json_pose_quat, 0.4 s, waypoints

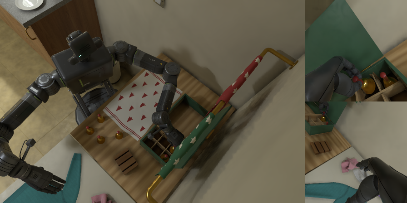R 520 -381 1062, 0 0 -100, 85 52 0, 96, tips 15 -12 123, 21 106 124, 4 106 125, -13 107 122, -28 104 102. L 684 210 895, 21 5 -98, -94 -26 -22, 4, tips 15 -36 124, 23 -53 125, 5 -55 125, -10 -43 56, -22 -42 51. Base. Camera 784 -97 2052, -32 28 -91, 54 84 7
{"right": {"position": [0.520, -0.381, 1.062], "rotation": [0.000, 0.490, 0.872, 0.000], "gripper": 0.096, "thumb": [0.015, -0.012, 0.123], "index": [0.021, 0.106, 0.124], "middle": [0.004, 0.106, 0.125], "ring": [-0.013, 0.107, 0.122], "little": [-0.028, 0.104, 0.102]}, "left": {"position": [0.684, 0.210, 0.895], "rotation": [0.085, -0.792, 0.601, -0.067], "gripper": 0.004, "thumb": [0.015, -0.036, 0.124], "index": [0.023, -0.053, 0.125], "middle": [0.005, -0.055, 0.125], "ring": [-0.010, -0.043, 0.056], "little": [-0.022, -0.042, 0.051]}, "base": [0.000, 0.000, 0.000]}

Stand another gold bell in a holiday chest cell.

{"right": {"rotation": [0.000, 0.490, 0.872, 0.001]}, "left": {"position": [0.684, 0.210, 0.885], "gripper": 0.000, "thumb": [0.016, -0.046, 0.120], "index": [0.022, -0.049, 0.123], "middle": [0.005, -0.049, 0.121], "ring": [-0.011, -0.042, 0.056]}}
